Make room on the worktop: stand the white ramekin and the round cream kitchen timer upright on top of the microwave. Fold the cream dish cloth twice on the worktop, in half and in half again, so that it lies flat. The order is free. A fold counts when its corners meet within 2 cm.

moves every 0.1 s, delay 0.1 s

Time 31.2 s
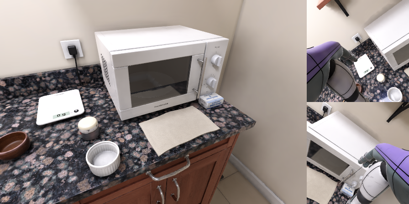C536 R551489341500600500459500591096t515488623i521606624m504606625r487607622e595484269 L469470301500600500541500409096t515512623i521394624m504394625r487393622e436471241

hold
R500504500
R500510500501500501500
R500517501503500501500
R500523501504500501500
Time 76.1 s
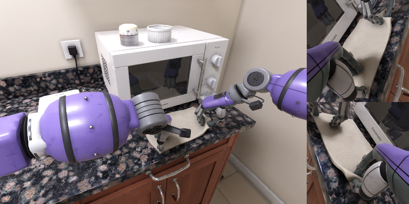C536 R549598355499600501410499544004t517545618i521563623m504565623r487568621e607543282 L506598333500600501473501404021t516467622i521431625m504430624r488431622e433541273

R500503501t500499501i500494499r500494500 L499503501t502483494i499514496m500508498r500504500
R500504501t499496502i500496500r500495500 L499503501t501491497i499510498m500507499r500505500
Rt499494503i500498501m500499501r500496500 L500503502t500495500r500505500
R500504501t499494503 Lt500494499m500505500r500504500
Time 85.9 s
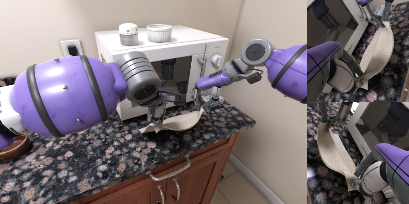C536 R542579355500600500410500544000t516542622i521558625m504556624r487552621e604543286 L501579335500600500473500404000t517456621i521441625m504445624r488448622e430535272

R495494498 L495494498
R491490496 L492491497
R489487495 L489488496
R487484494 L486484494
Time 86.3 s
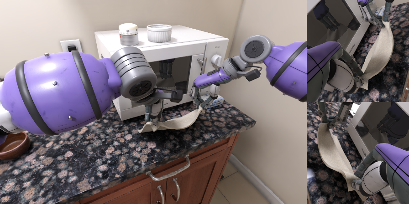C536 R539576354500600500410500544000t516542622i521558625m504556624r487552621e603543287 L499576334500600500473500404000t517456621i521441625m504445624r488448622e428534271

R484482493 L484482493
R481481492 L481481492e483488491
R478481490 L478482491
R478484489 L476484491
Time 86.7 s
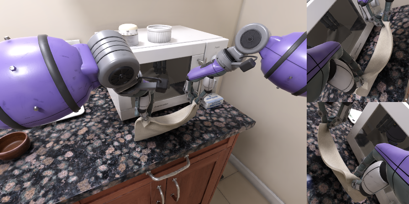C536 R532569351500600500410500544000t516542622i521558625m504556624r487552621e601543289 L491568331500600500473500404000t517456621i521441625m504445624r488448622e421530268

R477488489 L476488490
R478491490 L476491491
R477493489 L476494491
R477495489 L476496490
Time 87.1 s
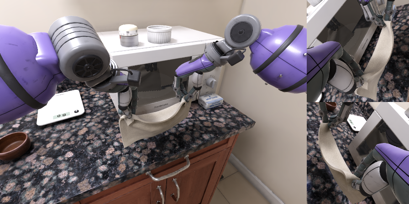C535 R523565350500600500410500543000t516542622i521558625m504556624r487552621e599546300 L482565330500600500474500404000t517456621i521441625m504445624r488448622e414530265

R477495489 L475496489e480497485
R476496488e487502511 L475497489
R474496488 L474497489
R474496488 L474496489
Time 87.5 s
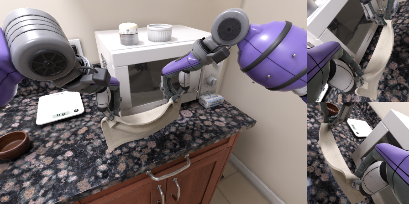C536 R510560341500600500410500544000t516542622i521558625m504556624r487552621e590544299 L469561321500600500473500404000t517456621i521441625m504445624r488448622e402527254

R473500487 L473499489
R473499488 L473498489
R472498488 L474498489
R471498487 L473498489
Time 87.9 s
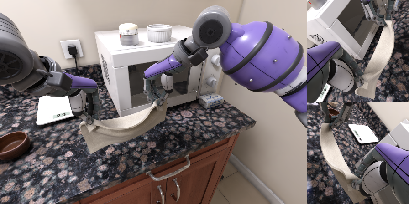C536 R498560335500600500410500544000t516542622i521558625m504556624r487552621e582546304 L457560317500600500473500404000t517456621i521441625m504445624r488448622e394528246

R472499487 L473499488
R472499487 L472499487
R473499487 L471499487e485500475
R475500488 L473499489
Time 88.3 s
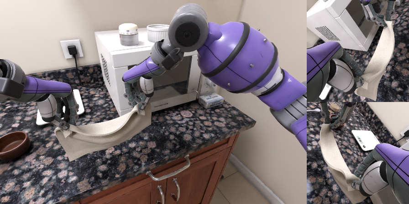C536 R488560331500600500410500544000t516542622i521558625m504556624r487552621e575547307 L447560312500600500473500404000t517456621i521441625m504445624r488448622e389530239

R476500488e480498507 L475499490
R479500490 L479500491
R483500493 L483500492
R487500495 L487500494
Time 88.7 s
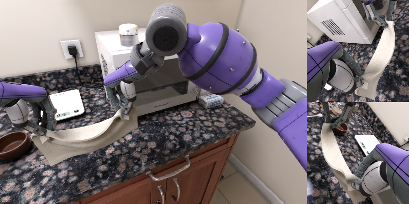C536 R477560326500600500410500544000t516542622i521558625m504556624r487552621e565547311 L436560308500600500473500404000t517456621i521441625m504445624r488448622e383530228

R491500496 L491499496
R495501497 L495500498
L498500499
R500500500
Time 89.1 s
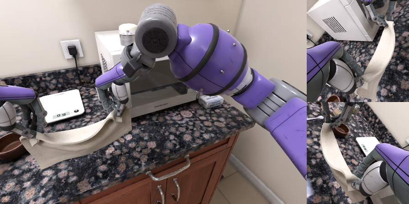C536 R474560325500600500410500544000t516542622i521558625m504556624r487552621e562547312 L433560307500600500473500404000t517456621i521441625m504445624r488448622e382530226

hold
hold
hold
hold
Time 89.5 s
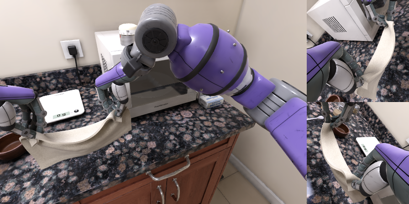C536 R474560325500600500410500544000t516542622i521558625m504556624r487552621e562547312 L433560307500600500473500404000t517456621i521441625m504445624r488448622e382530226

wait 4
R500501499 L500501499
R500502497 L501502497
R500503496 L501503495
R500504495 L500504495
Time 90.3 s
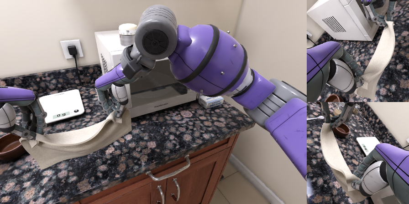C536 R474561324500600500410500544000t516542622i521558625m504556624r487552621e563548312 L433560305500600500473500404000t517456621i521441625m504445624r488448622e382531225

R500505493 L500505494
R500506493 L499506493
R500507494 L499507493
R499508495 L499509495
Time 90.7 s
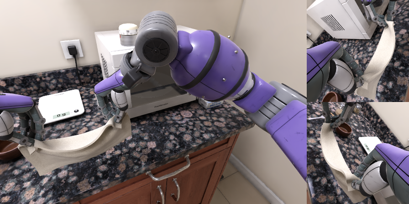C536 R474564321500600500410500544000t516542622i521558625m504556624r487552621e563549311 L433563303500600500473500404000t517456621i521441625m504445624r488448622e381532222

R499509496 L499510497
R498510497 L499511498
R497511500 L498511499
R496511502 L497512501
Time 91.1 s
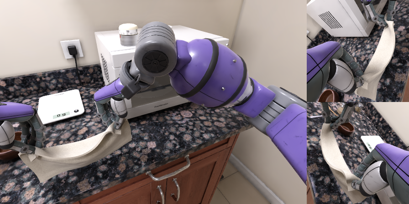C536 R474567320500600500410500544000t516542622i521558625m504556624r487552621e564551311 L433567302500600500473500404000t517456621i521441625m504445624r488448622e380534221

R496511505 L496512504
R496511507 L496511506
R496510507 L496510507
R496509507 L496510508
